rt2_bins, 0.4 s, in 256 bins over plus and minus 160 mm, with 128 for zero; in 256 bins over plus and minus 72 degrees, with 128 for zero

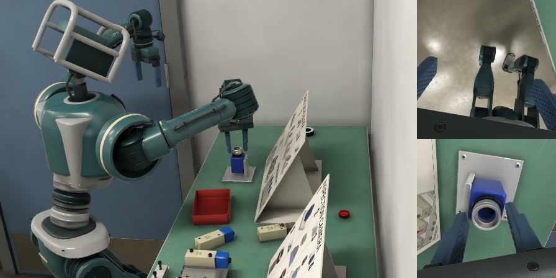R 504 -90 925, 0 0 -100, -88 47 0, 44. L 367 198 1141, 0 0 -100, 0 -100 0, 110. Base. Camera -615 -1495 1740, 53 75 -40, 79 -61 -9

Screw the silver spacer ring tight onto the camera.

0 128 128 128 129 127 219 153 128 128 128 128 128 128 0 128 128 128
